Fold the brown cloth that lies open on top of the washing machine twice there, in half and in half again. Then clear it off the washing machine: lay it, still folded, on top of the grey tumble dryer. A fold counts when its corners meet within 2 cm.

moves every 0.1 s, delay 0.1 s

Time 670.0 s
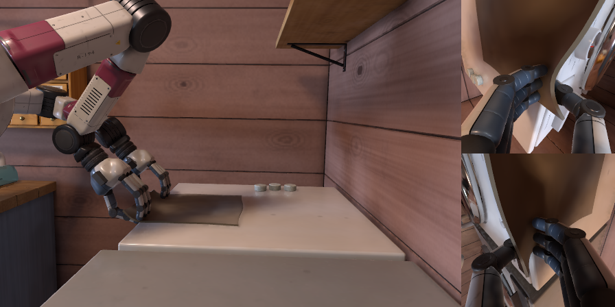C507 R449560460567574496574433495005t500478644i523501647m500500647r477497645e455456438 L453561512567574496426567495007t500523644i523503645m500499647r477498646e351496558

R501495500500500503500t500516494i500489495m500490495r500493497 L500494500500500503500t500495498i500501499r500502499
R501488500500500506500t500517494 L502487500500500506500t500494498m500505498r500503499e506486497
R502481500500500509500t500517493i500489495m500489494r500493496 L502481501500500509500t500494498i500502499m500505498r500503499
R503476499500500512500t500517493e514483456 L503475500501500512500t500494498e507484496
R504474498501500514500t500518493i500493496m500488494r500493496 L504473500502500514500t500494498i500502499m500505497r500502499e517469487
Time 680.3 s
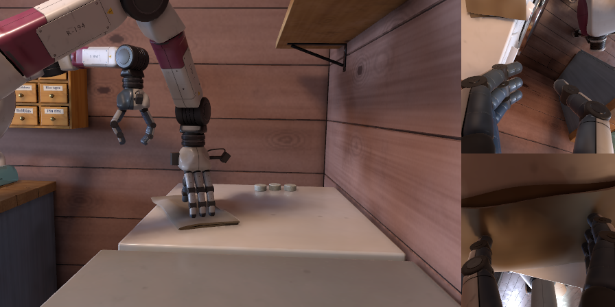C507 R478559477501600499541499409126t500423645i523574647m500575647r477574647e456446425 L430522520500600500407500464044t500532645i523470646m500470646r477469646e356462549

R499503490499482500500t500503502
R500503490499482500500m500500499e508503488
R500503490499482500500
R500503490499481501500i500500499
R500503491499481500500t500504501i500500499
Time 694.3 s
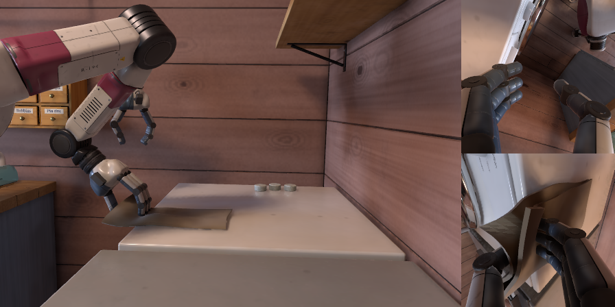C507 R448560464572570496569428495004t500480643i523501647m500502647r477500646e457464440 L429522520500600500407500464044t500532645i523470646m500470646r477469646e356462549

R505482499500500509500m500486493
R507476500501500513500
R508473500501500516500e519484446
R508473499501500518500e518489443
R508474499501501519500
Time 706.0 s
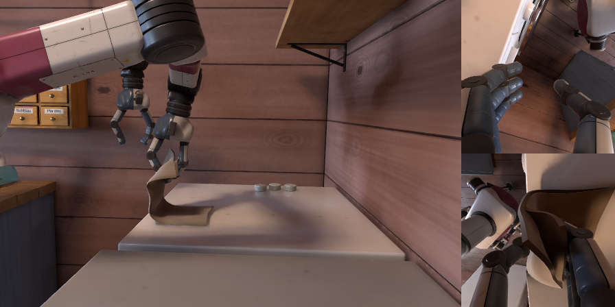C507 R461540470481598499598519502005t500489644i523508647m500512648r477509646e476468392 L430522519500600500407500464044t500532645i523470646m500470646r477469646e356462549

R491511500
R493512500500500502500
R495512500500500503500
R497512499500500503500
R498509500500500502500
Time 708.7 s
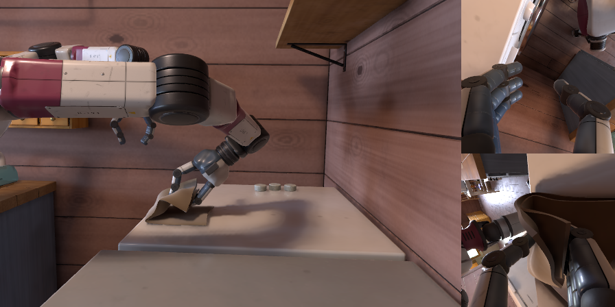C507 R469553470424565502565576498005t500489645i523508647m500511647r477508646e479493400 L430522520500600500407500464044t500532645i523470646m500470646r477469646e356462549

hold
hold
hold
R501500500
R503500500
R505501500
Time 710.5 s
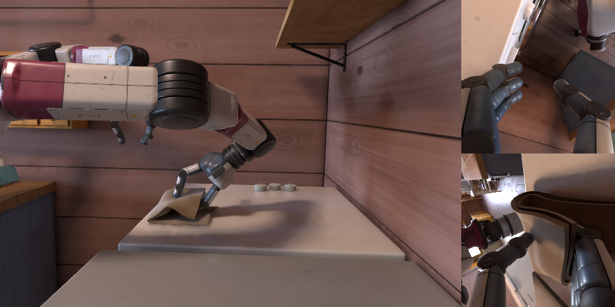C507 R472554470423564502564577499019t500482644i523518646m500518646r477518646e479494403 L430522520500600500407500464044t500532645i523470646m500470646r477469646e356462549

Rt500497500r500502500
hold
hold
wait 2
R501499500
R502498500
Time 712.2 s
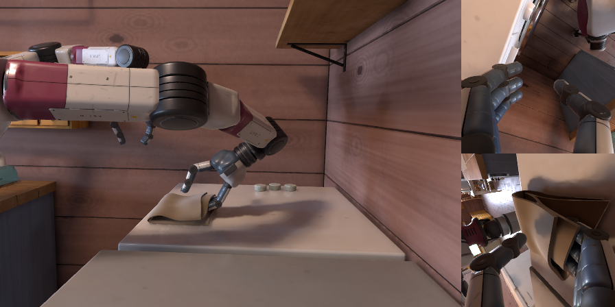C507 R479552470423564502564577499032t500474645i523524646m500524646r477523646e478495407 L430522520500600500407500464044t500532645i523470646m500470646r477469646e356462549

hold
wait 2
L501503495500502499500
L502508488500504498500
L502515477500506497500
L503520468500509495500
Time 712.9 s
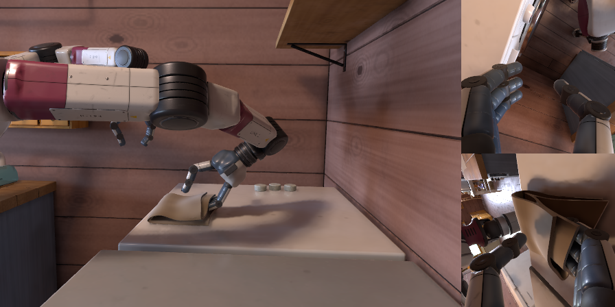C507 R479552470423564502564577498032t500475645i523524646m500524646r477523646e478495407 L430524517501600500406501467044t500532645i523470646m500470646r477469646e356463548

L504523463500511494500
L505525462500511494500
L505525461500511494500
L504525461500511494500
L505525464500509494500
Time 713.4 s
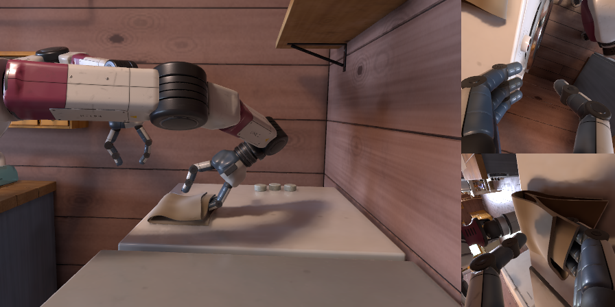C507 R479552470423564502564577498032t500474645i523524646m500524646r477523646e478495407 L432535501509600500402509482044t500532645i523470646m500470646r477469646e363466545

L506525469500507495500
L507524474500505497500
L508522479
L508521483
L507520486
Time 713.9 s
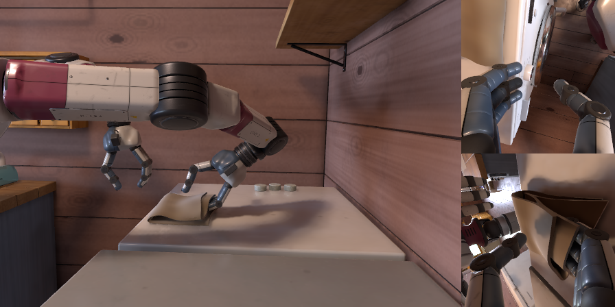C507 R479552470423564502564577498032t500475645i523524646m500524646r477523646e478495407 L436549483517599499402517496044t500532645i523470646m500470646r477469646e373472539

L506515490
L504509493
L502504497
hold
L500500500500501500500
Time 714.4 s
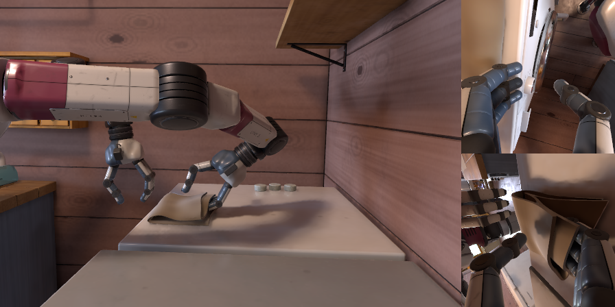C507 R479552470423564502564577499032t500475645i523524646m500524646r477523646e478495407 L439555478517599499402517496044t500532645i523470646m500470646r477469646e378476535

hold
hold
R500501500 L502500500
R500502500 L504501500
R501504500 L507502499
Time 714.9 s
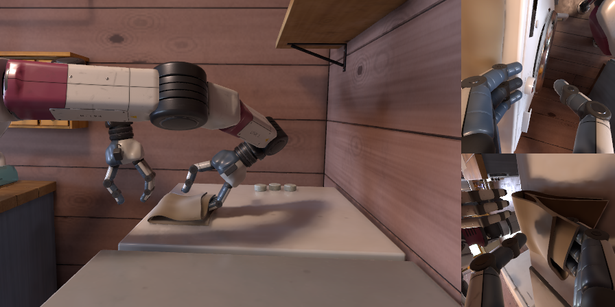C507 R479553470423564502564577498032t500475645i523524646m500524646r477523646e478495407 L439555478517599499402517497044t500532645i523470646m500470646r477469646e378476535

R501504500 L510502499
R500504500 L511502498
R500503500 L511501499
L510501499
L510501499
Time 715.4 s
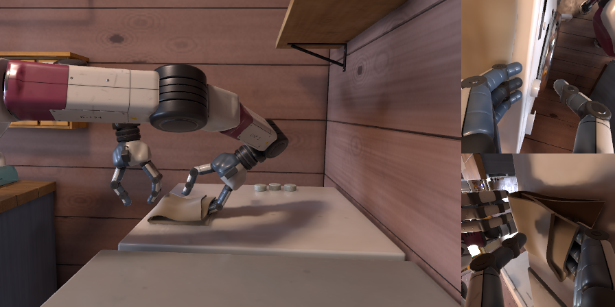C507 R480554470423564502564577499032t500475645i523524646m500524646r477523646e478496407 L444556478517599499401517497044t500532645i523470646m500470646r477469646e380477533

L509500499
Rr500501500 L509500499
L509500499
Rm500500501r500501501 L509500499
Ri500501501 L509500499
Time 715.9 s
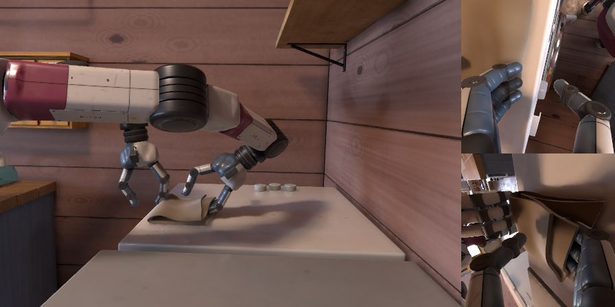C507 R480554470424564502564577498032t500474645i523524646m500524646r477523646e478496407 L449556477517599499401517497044t500532645i523470646m500470646r477469646e383479530

Rm500501501 L509500499
Rr500501500 L509500499
L509500499
L509500499
L508500499i500499501
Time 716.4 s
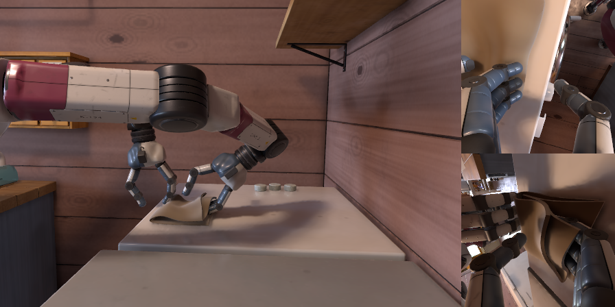C507 R480554470424564502564576498032t500474645i523524647m500524647r477524647e478496407 L454556477517599499401517497044t500532645i523470646m500470646r477469646e385480527

L507501499i500498501
Rm500500499 Li500497501
Ri500500499 L502500500i500496501m500498501
hold
Li500495501
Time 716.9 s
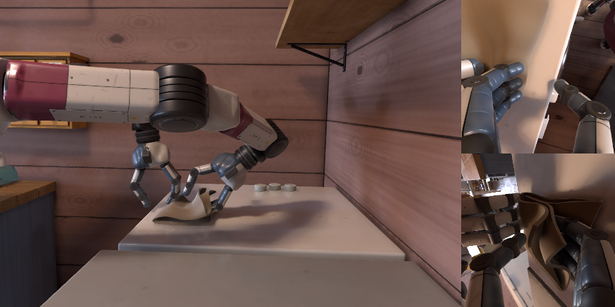C507 R480554470424565502565576498032t500474645i523524647m500524647r477524647e478496407 L456557476517599499401517497044t500532645i523472646m500471646r477469646e386481526

L501501500
hold
Lm500498500
Rr500500499 Li500495500
hold
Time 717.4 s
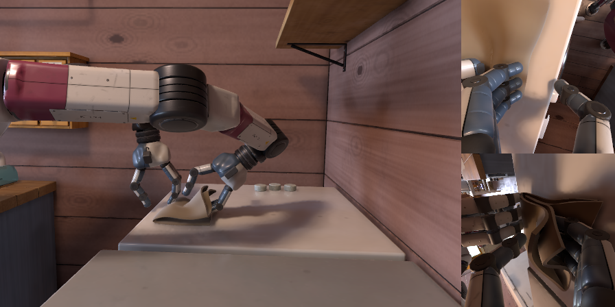C507 R480554470424565502564576498032t500474645i523524646m500524646r477524647e478496407 L456557477517599499402517497045t500532645i523471647m500470647r477469646e386481526

hold
hold
R501500500500500500500i500499501m500500501 Li500496501
R503499500500500499500r500500501
R506497500500500498500
R509496500500500497500
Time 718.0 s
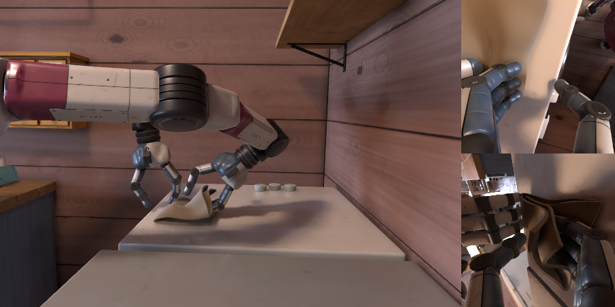C507 R481554470424565502565576498032t500474645i523524647m500524647r477524646e478496407 L456557477517599499402517497046t500532645i523468647m500469647r477469646e386481526

R512496499500500495500 Lm500501500
R514498499499500494500 Li500501500
R515499499499500493500i500500499 Li500503499
R516500500500500493500
R516500499500500492500
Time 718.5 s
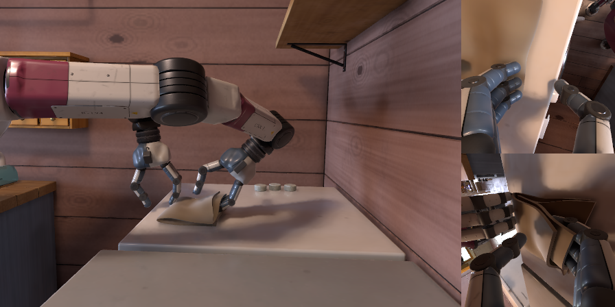C507 R487553469430571501571570498032t500474645i523523647m500524647r477524647e478493409 L457557477517599499402517497045t500532645i523468647m500469647r477469646e386481526

R516499499500500492500i500501500
R516496499500500489500
R515493498499500486500e501487490
R511488496499500484500
R507484496500500482500
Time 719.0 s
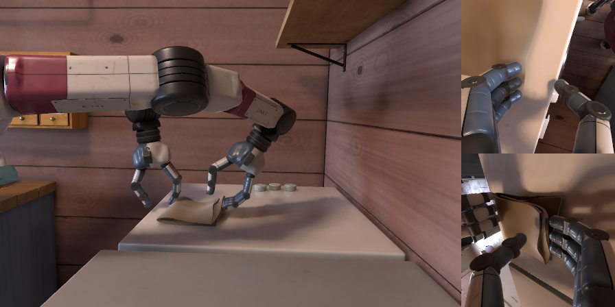C507 R496551469447584501584553498032t500474645i523524646m500524647r477524647e478489408 L457557477517599499402517497045t500532645i523469646m500469647r477469646e386481525

R504483496500500482500
R503483496499500483500
R502488497499500487500
R501492498500500492500
R501497500500500496500
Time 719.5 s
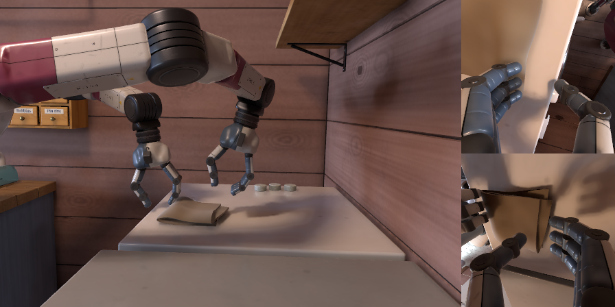C507 R498544467472596501596528498032t500474645i523524646m500524647r477524647e478476398 L457557477517599499402517497045t500532645i523469646m500469647r477469646e386481525

R501498500
hold
hold
hold
R501502500500501502500
R501504500500502505500
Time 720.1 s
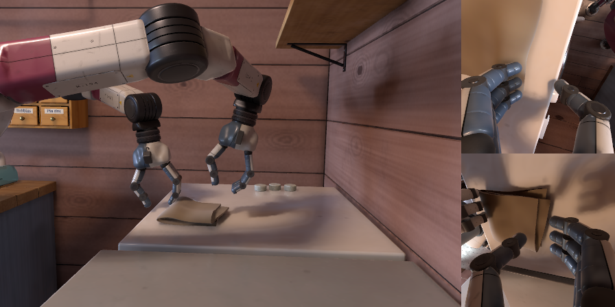C507 R499543467474597501597526498032t500474645i523524646m500524647r477524647e477475396 L457557477517599499402517497045t500532645i523469646m500469647r477469646e386481525

R503508500501504509500
R504511501502506512500
R504513501502507514500
R504514500502507515500
R504515500502508515500
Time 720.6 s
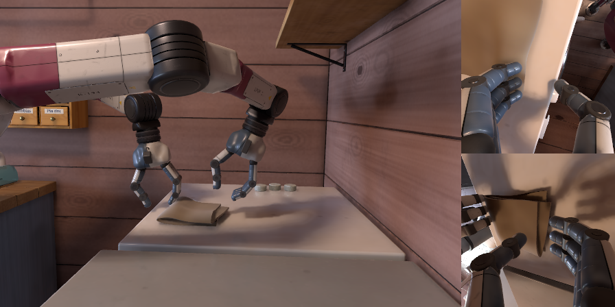C507 R500547467459591505590542491032t500474645i523524646m500524647r477524647e478481400 L457557477517599499402517497045t500532645i523469646m500469647r477469646e386481525

R503516501502507514500
R500515503501504509500
R497513503500502504500
R495509503
R494506502
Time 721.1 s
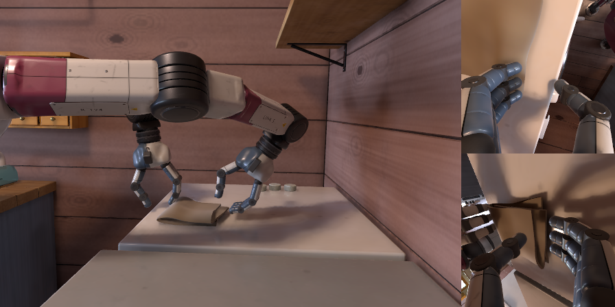C507 R500554468442581512579559483032t500474645i523524646m500524647r477524647e478491407 L457557477517599499402517497045t500532645i523469646m500469647r477469646e386481525

R494503502
R495501502
R496500501
R497500501
hold
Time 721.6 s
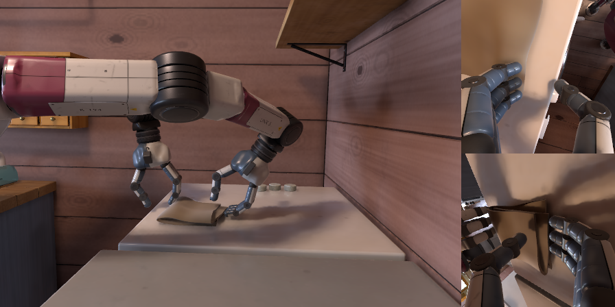C507 R497556469442581512579559483032t500474645i523524646m500524647r477524647e478491405 L457557477517599499402517497045t500532645i523469646m500469647r477469646e386481525

hold
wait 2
L501500500
L503499501
L504499501
R499500500 L504500500
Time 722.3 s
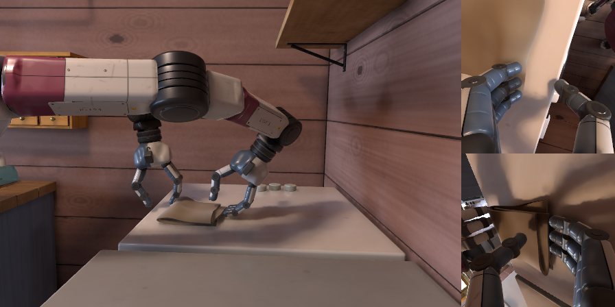C507 R497556469442581512579559483032t500474645i523524646m500524647r477524647e478491405 L457557477517599499402517496045t500532645i523469646m500469647r477469646e386481525

L504500500
R499500500 L505500501
L504500501
L503500500
L502500500
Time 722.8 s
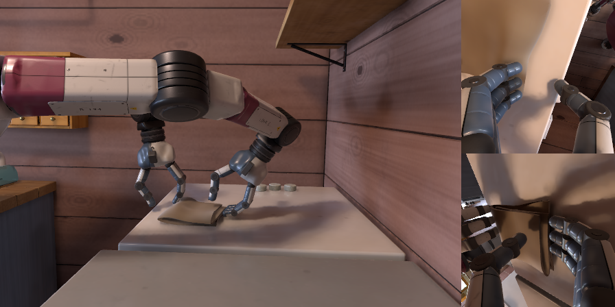C507 R496556469442581512579559483032t500474645i523524646m500524647r477524647e478491405 L459556477517599499401517497045t500532645i523470646m500469647r477469646e387481524

hold
hold
R502500499 Li500499501
R504499496
R506499490e501502492
R506498483e502501485
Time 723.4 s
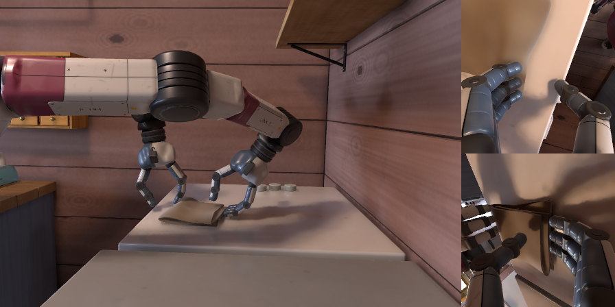C507 R497556469442581512579559483032t500474645i523524646m500524647r477524647e478491405 L460556477517599499402517497045t500532645i523469647m500469647r477469646e387482524

R503499475
R499499470
R496500467
R496500467
R496500468500500500500
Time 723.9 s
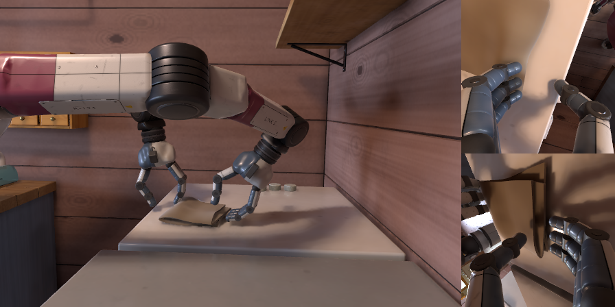C507 R498555456443581512579559483032t500474645i523524646m500524647r477524647e480490392 L460556477517599499402517497045t500532645i523469647m500469647r477469646e387482524

R495500468
R495500467
R495500468e495502469
R492500472
R487500478
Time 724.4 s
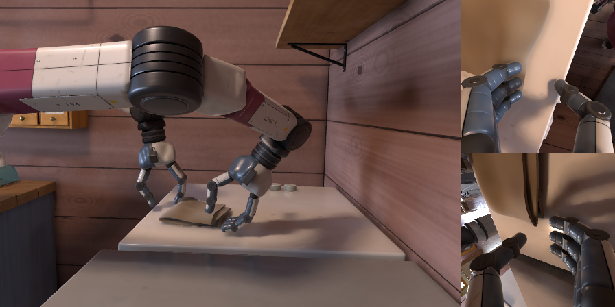C507 R496555439443581512579558483032t500474645i523524646m500524647r477524647e478488374 L460556477517599499402517497045t500532645i523469647m500469647r477469646e387482524

R482500488
R478501497
R477502502
R479501504
R485500506
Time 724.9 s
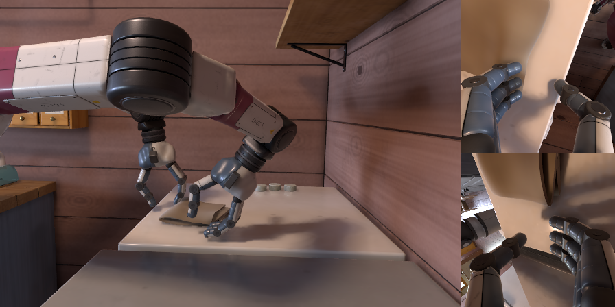C507 R486556433443581512579558483032t500474645i523524646m500524647r477524647e475488363 L460556477517599499402517497045t500532645i523469647m500469647r477469646e387482524

R491500508
R496501509
R499501508
R500500508
R500500508
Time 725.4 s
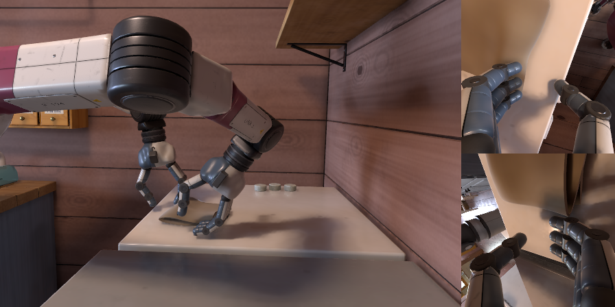C507 R482556437443581512579559483032t500474645i523524646m500524647r477524647e476487364 L460556477517599499402517497045t500532645i523469647m500469647r477469646e387482524

R500500507
R501500506
R501500504
R500500503
hold
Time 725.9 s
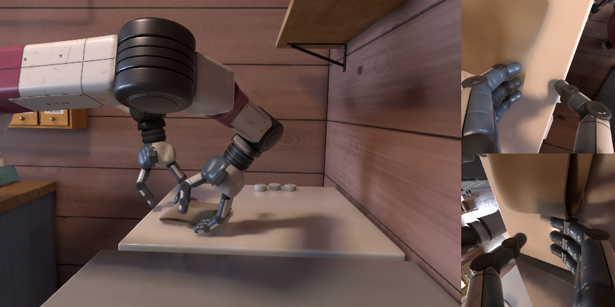C507 R482556440443581512579559483032t500474645i523524646m500524647r477524647e477487367 L460556477517599499402517497045t500532645i523469647m500469647r477469646e387482524

hold
hold
R501499499
R501497497
R502492496500500498500
R504486496499500495500
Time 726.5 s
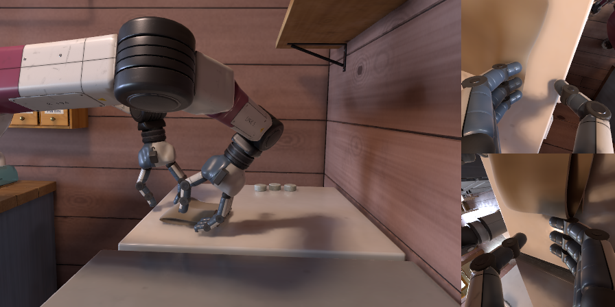C507 R482555440443581512579558483032t500474645i523524646m500524647r477524647e476487367 L460556477517599499402517497045t500532645i523469647m500469647r477469646e387482524

R508479501498500491500e498491496
R510475507497500488500e499489501
R512476515497500485500
R512480521496500484500
R512486527496500485500 L500500500
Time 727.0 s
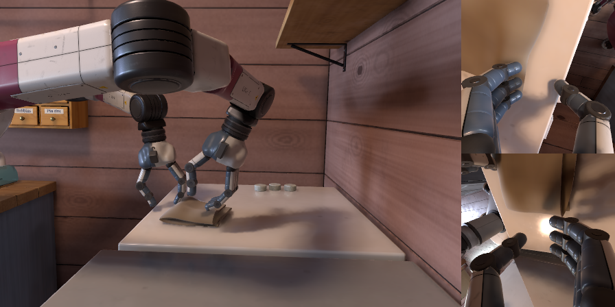C507 R487544443461592509590540481032t500474645i523524646m500524647r477524647e476482367 L460556477517599499402517497045t500532645i523469647m500469647r477469646e387482524

R512492531497500486500
R512496531497500487500
R510496529498500488500
R508497522499500491500
R505498514499500494500
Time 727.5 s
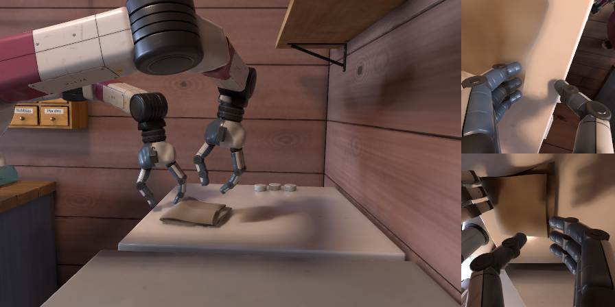C507 R493541458483598504596518480032t500474645i523524646m500524647r477524647e477474381 L460556477517599499402517497045t500532645i523469647m500469647r477469646e387482524

hold
Re501503501
R500500500
hold
hold
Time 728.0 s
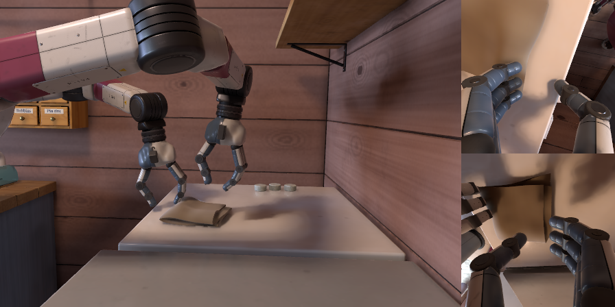C507 R494541461486599503597514479032t500474645i523524646m500524647r477524647e477473384 L460556477517599499402517497045t500532645i523469647m500469647r477469646e387482524

R500500501 L500499500
R501501502 L500497500
R501502505 L500494500
R502502508 L500491500
R502502510 L497488500
R502503511 L492486501
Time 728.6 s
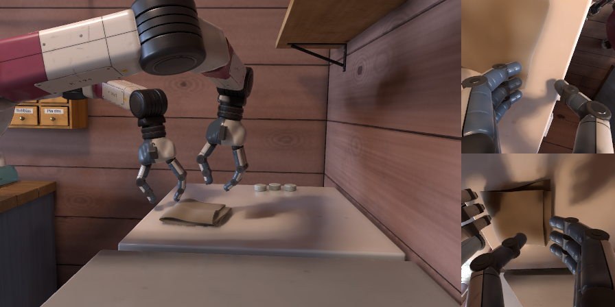C507 R495541463486599503597514479032t500474645i523524646m500524647r477524647e477473387 L460553477517599499402517497045t500532645i523469647m500469647r477469646e387480524

R502503512 L485487502
R502503512 L479490502
R502503511 L477491502
R502502509 L478492502
R501502506 L484494502
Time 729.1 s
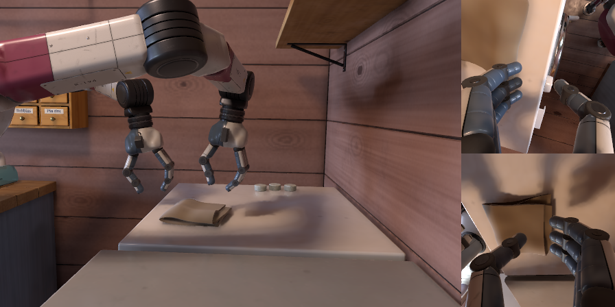C507 R496543469486599503597514479032t500474645i523524646m500524647r477524647e477473393 L450548478518598499402518497045t500532645i523469647m500469647r477469646e382475529

R501501503 L490496501
hold
L498500500
R500500501
L500500500
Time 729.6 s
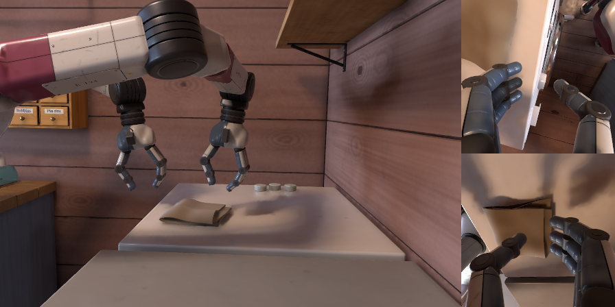C507 R496543470486599503597514479032t500474645i523524646m500524647r477524647e477474395 L447546478517598499402517497045t500532645i523469647m500469647r477469646e379473532

hold
R500501500500498500500 L500499501
R500501500500495500500 L498498504
R501502501500489500500 L495495508
R502503501499482501500 L493491513
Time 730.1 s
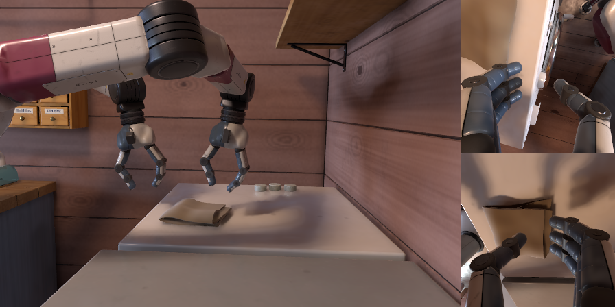C507 R497543471486599502598514484032t500474645i523524646m500524647r477524647e477474396 L446545479517599499402517497045t500532645i523469647m500469647r477469646e379473533

R502504502499477501500e501507511 L491487518500500501500
R502504503499475501500e501509512 L489485521
R502505502499475501500 L488485522500500501500
R503504502499475501500 L487485522
R502505502499474501500 L488485522500500502500
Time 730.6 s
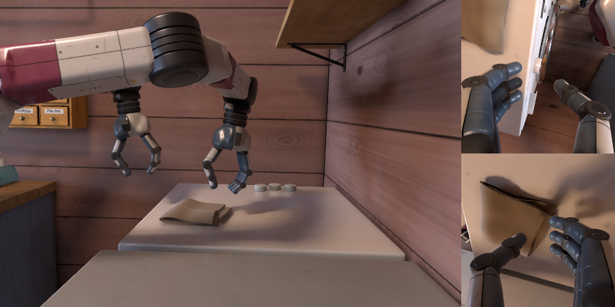C507 R498545471485599494595516526032t500474645i523524646m500524647r477524647e477477401 L440538489516599499401516496045t500532645i523469647m500469647r477469646e371469539

R502505503499474501500 L489485523500499502500
R502505502499475501500 L489485524500498502500
R502504502499475501500e499506509 L489485524500496502500
R502505502500474501500 L490486524500494504500
R503505502499474502500 L492487525500492505500
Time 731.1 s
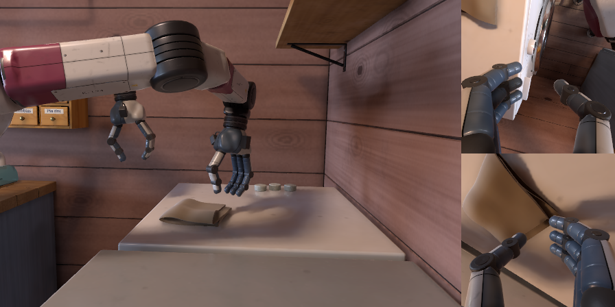C507 R499548473488598486573519566032t500474645i523524646m500524647r477524647e477479407 L434530501513599499401513492045t500532645i523469647m500469647r477469646e362466546

R503505502499474501500 L494488526500490505500
R502505502499475501500 L495488526500488505500
R501504502499475501500 L495489525500487506500
R502504501499476501500e500504505 L495490523500487506500
R502504502500480501500e500505503 L497493519500490505500
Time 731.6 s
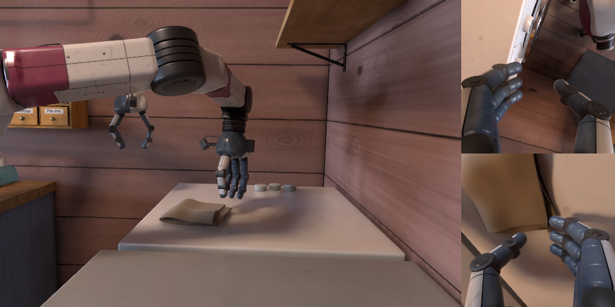C507 R500550473493598480535521591032t500474645i523524646m500524647r477524647e476480412 L431524515504600500404504473045t500532645i523469647m500469647r477469646e357463549

R501503501500486501500 L498495513500493503500
R500500501500492500500 L499497507
R500501500
R501501500500499500500
hold
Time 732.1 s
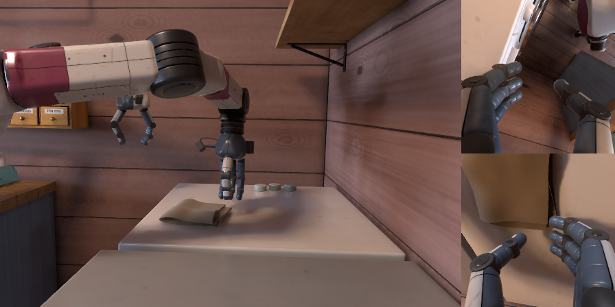C507 R501551474496598479517522596032t500474645i523524646m500524647r477524647e476481413 L430522520500600500407500464045t500532645i523469647m500469647r477469646e355462549

L500499499
R499499500
hold
Rt500504500i500508501m500496499r500496499
Rr500496499
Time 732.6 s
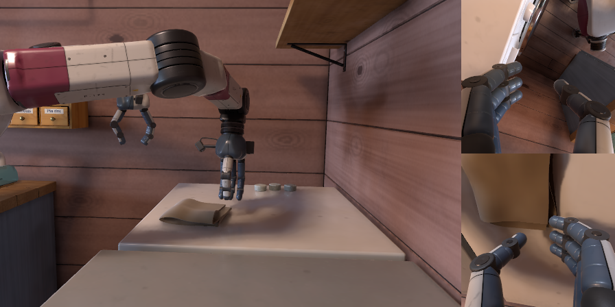C507 R500551474496598479517522596032t500475645i523524646m500524647r477524647e476481413 L430522519500600500406500465045t500532645i523469647m500469647r477469646e355462549

Ri500508501r500496500
Ri500508501m500498500
Ri500508500
Ri500508500
Ri500508500
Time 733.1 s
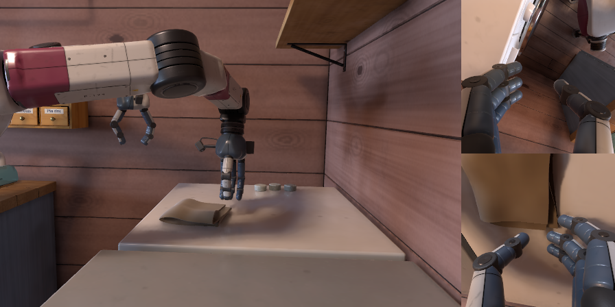C507 R500551474496598479517522596024t500478645i523536648m500520646r477520647e476481413 L430522519500600500406500465045t500532645i523469647m500469647r477469646e355462549

Ri500508500
Ri500508500
Ri500508500
Ri500508499
Ri500508499
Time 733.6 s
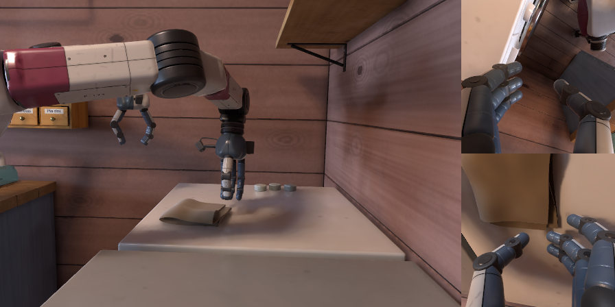C507 R500551474496598479517522596024t500478645i523549648m500520646r477519647e476481413 L430522519500600500406500465045t500532645i523469647m500469647r477469646e355462549

Ri500508499
Ri500508499
R500502501501500500500i500508498
R501504502502500499500i500508498
R501507502504500499500i500508498
